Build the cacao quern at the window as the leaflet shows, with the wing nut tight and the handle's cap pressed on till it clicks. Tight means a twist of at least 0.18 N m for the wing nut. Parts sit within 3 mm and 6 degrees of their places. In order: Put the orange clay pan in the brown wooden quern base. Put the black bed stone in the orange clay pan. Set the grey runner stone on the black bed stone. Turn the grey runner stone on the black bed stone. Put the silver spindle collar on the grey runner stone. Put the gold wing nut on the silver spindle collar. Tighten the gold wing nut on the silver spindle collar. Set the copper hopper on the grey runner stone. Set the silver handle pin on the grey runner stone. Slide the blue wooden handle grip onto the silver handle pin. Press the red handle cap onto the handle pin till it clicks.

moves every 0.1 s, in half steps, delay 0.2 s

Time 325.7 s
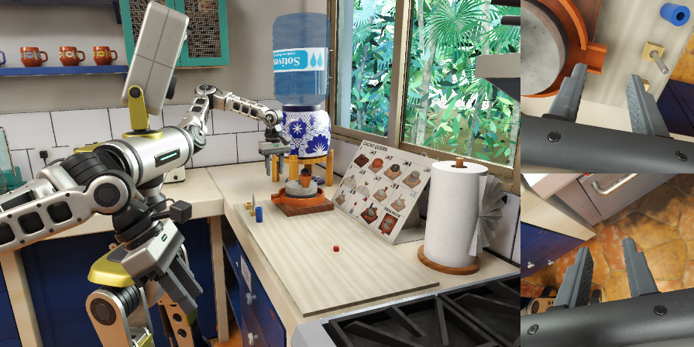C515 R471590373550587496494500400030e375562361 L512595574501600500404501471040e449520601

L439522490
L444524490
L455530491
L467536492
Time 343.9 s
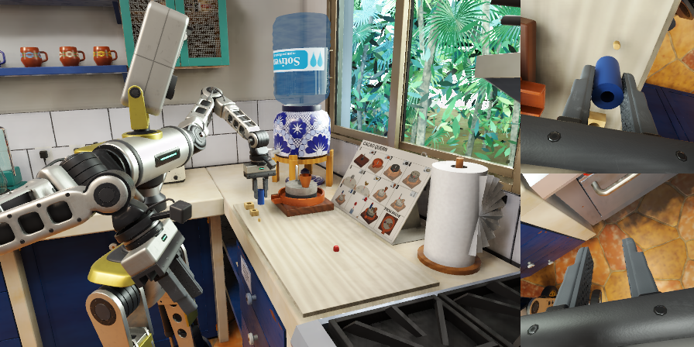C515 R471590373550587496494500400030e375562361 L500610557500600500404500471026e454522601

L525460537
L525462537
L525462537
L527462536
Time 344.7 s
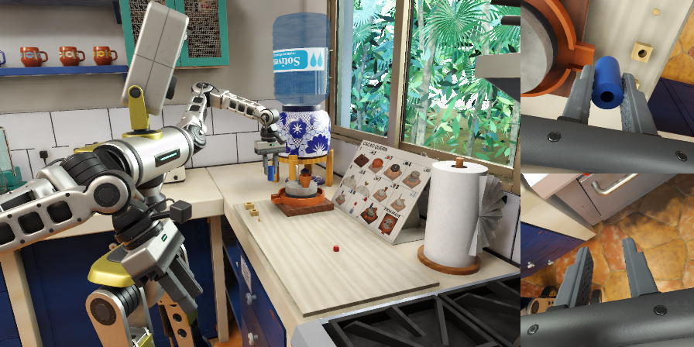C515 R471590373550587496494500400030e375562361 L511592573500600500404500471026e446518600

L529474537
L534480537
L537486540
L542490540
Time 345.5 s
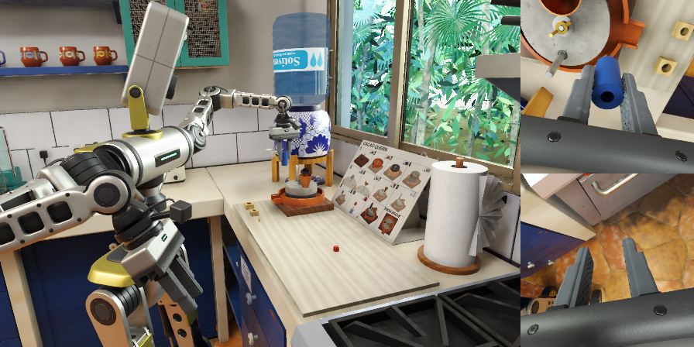C515 R471590373550587496494500400030e375562361 L526583590500600500404500471026e454522601

L538500537
L536506532
L528512524
L519516515
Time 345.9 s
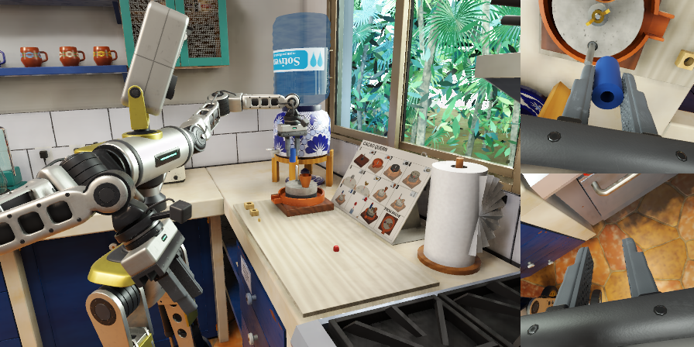C515 R471590373550587496494500400030e375562361 L534582599500600500404500471026e462527601

L510510506
hold
hold
L500500500
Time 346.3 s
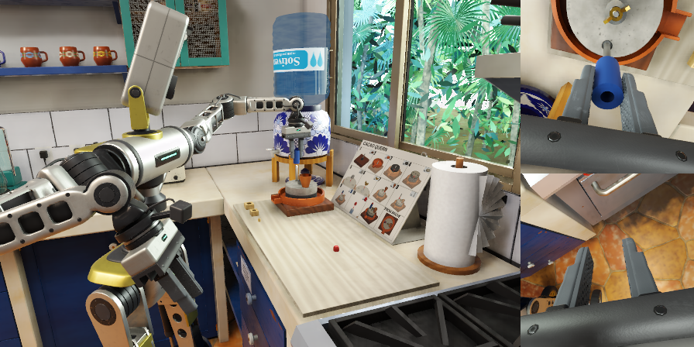C515 R471590373550587496494500400030e375562361 L538585602500600500404500471026e466531601

hold
L500502500
L500504500
L499508498
L499510498
L500510500
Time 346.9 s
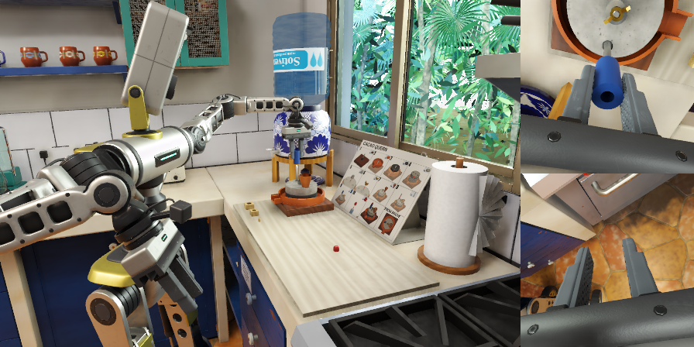C515 R471590373550587496494500400030e375562361 L538585602500600500404500471026e466531601

L500510500
L502510499
L502510499
L500510500
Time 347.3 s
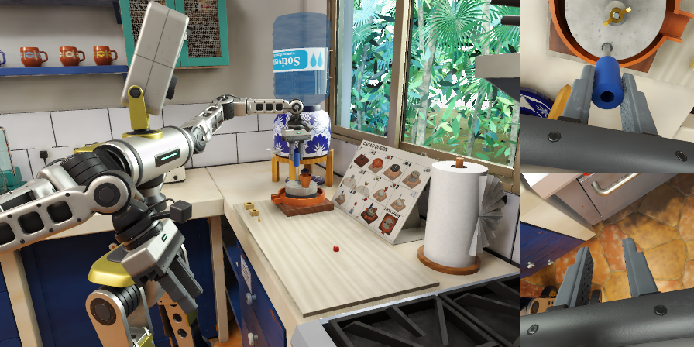C515 R471590373550587496494500400030e375562361 L538588601500600500404500471026e466532601

L500510500
L500510500
L500510500
L500510500
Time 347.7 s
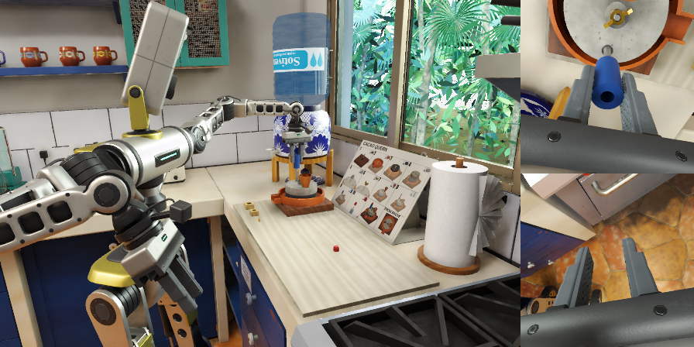C515 R471590373550587496494500400030e375562361 L538590601500600500404500471026e466533602

L500510500
L501508502
L500510500
L498510501
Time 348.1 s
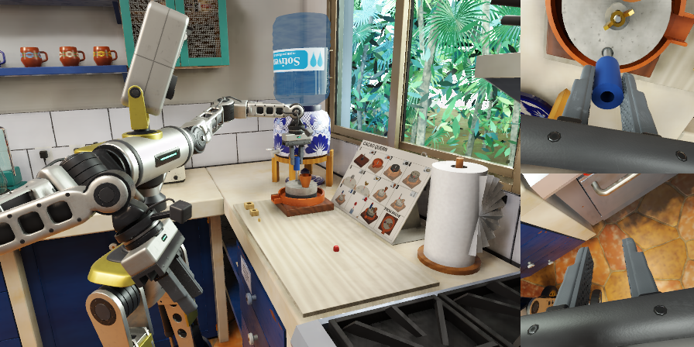C515 R471590373550587496494500400030e375562361 L538592601500600500404500471026e466533602

L498510501
L500510500
L500512500
L500510500
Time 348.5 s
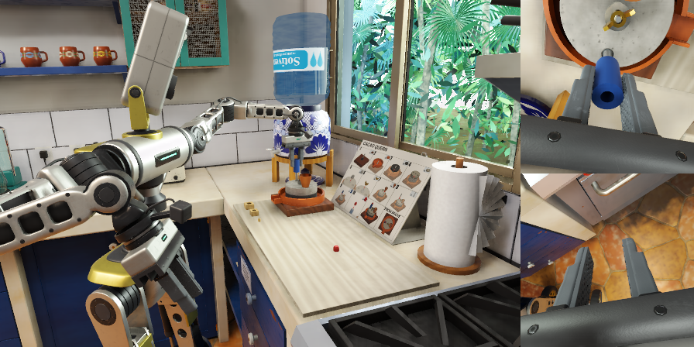C515 R471590373550587496494500400030e375562361 L538594602500600500404500471026e466534602

L500510500
L500510500
L501510502
L501510502
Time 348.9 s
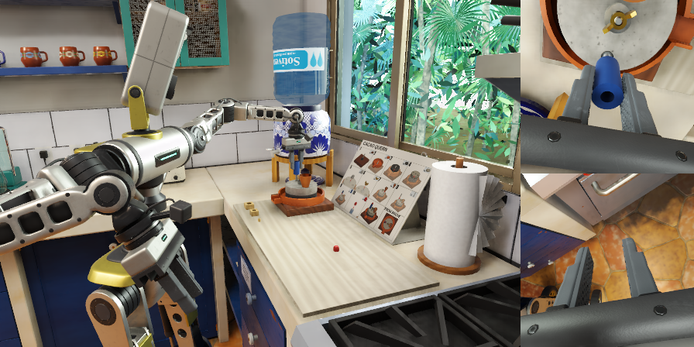C515 R471590373550587496494500400030e375562361 L538597602500600500404500471026e466535602

L500510500
L500510500
L500512500
L501512502
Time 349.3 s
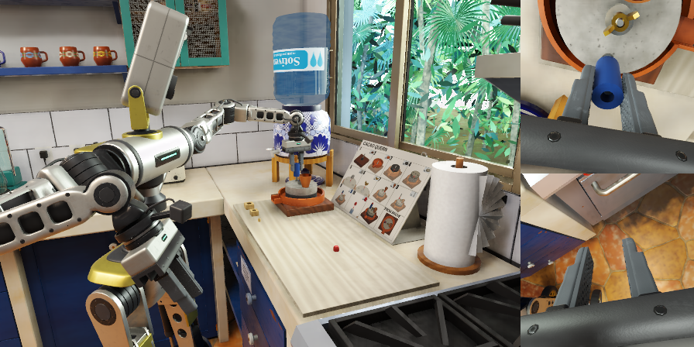C515 R471590373550587496494500400030e375562361 L538599602500600500404500471026e466536602

L500510500
L500508500
L499508498
L500510500
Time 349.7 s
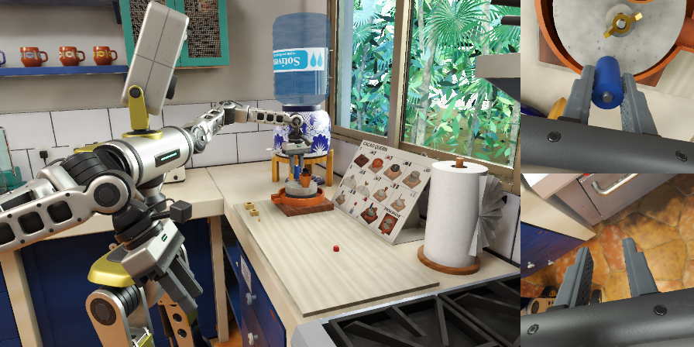C515 R471590373550587496494500400030e375562361 L538601602500600500404500471026e467536602

L500510500
L500510500
L499508498
L499506498
